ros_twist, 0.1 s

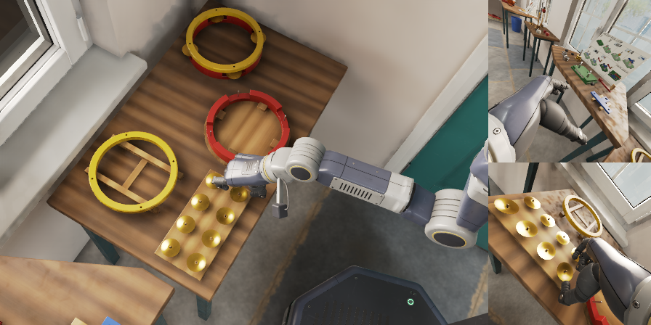R 474 -221 34, 2 0 -100, 100 6 2, 31, tips 16 15 108, 16 79 108, 6 44 74, -10 40 66, -22 39 59. L 385 233 313, 78 -38 -50, -46 -89 -5, 96, tips 15 12 123, 21 -106 124, 4 -106 125, -13 -107 122, -28 -104 102. Base. Camera 425 204 1122, 5 -42 -91, -96 -26 7

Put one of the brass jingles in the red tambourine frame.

right_twist: {linear: {x: 0.003, y: -0.002, z: -0.007}, angular: {x: 0.00, y: 0.00, z: 0.00}}
right_gripper: {position: 0.032}
right_thumb: {thumb_x: 0.000, thumb_y: 0.000, thumb_z: 0.000}
right_index: {index_x: 0.000, index_y: 0.000, index_z: 0.000}
right_middle: {middle_x: 0.000, middle_y: 0.000, middle_z: 0.000}
right_ring: {ring_x: 0.000, ring_y: 0.000, ring_z: 0.000}
right_little: {little_x: 0.000, little_y: 0.000, little_z: 0.000}
left_twist: {linear: {x: 0.000, y: 0.000, z: 0.000}, angular: {x: 0.00, y: 0.00, z: 0.00}}
left_gripper: {position: 0.096}
left_thumb: {thumb_x: 0.000, thumb_y: 0.000, thumb_z: 0.000}
left_index: {index_x: 0.000, index_y: 0.000, index_z: 0.000}
left_middle: {middle_x: 0.000, middle_y: 0.000, middle_z: 0.000}
left_ring: {ring_x: 0.000, ring_y: 0.000, ring_z: 0.000}
left_little: {little_x: 0.000, little_y: 0.000, little_z: 0.000}
cmd_vel: {linear: {x: 0.000, y: 0.000}, angular: {z: 0.00}}
